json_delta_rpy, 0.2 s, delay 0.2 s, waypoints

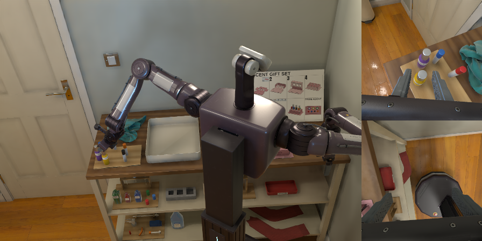R 359 -256 145, 0 0 -100, -81 -58 -1, 110. L -96 744 148, 0 66 -75, 99 9 9, 38. Base. Camera -945 -507 1440, 60 50 -63, 58 -81 -9

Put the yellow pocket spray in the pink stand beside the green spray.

{"right": {"position": {"x": -0.1, "y": -0.3, "z": -0.3}}, "left": {"position": {"x": 0.5, "y": 4.7, "z": -0.7}, "rotation": {"roll": -9.4, "pitch": 0.1, "yaw": 3.0}}, "base": {"forward": -0.1, "left": 0.1, "turn_left": 0.0}}
